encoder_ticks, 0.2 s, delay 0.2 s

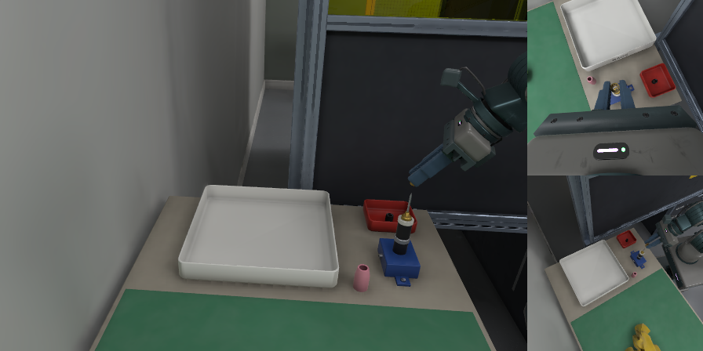R joints -25 -22 -19 135 -20 30 19, 428 -1 191, 60 0 -80, 1 -100 0, 15. Torso joints 424. Camera 438 699 523, 32 -83 -46, -93 -37 2
1768,1796,1836,3588,1823,2393,2259,15,424

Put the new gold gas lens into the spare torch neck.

1783,1818,1836,3634,1812,2325,2270,1,424
